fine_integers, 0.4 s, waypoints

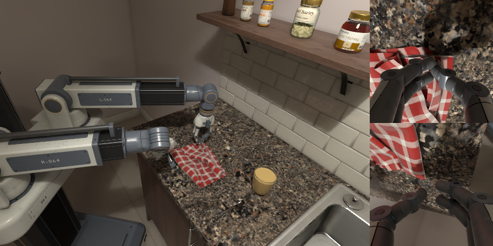R 459 149 84, -9 58 -81, -75 -58 -33, 10, tips 0 -15 146, 12 13 147, -12 13 146. L 585 299 41, -9 -5 -99, 85 51 -10, 0, tips 0 8 146, 12 -3 147, -12 -4 147. Camera 646 -485 744, -14 78 -61, 98 19 2
45949,14920,8375,-23594,10253,4522,1035,0,-1451,14572,1151,1291,14683,-1152,1296,14645,58498,29910,4057,-15177,-26899,1388,0,0,836,14612,1152,-256,14739,-1152,-369,14719

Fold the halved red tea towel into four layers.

45930,14915,8396,-23604,10275,4581,1151,0,-1521,14575,1152,1320,14658,-1152,1330,14657,57773,29293,4144,-15182,-26899,1366,0,0,-478,13991,1151,829,14203,-1152,619,14199
